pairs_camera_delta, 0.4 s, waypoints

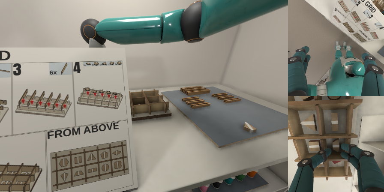R -152 22 408, 0 91 42, 23 41 -88, 23, tips 0 -20 146, 12 20 147, -12 19 147. L -273 -156 -118, 0 91 42, 70 -30 65, 126, tips 0 75 145, 12 -74 147, -12 -74 147. Base. Head -46 25. Camera 263, 0 -91 -42

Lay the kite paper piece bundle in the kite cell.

R: position x=+0 y=-3 z=-2 grip=+4 thumb thumb_x=+0 thumb_y=-2 thumb_z=+0 index index_x=+0 index_y=+2 index_z=+0 middle middle_x=+0 middle_y=+2 middle_z=+0 | head pan=+0.1 tilt=+0.0
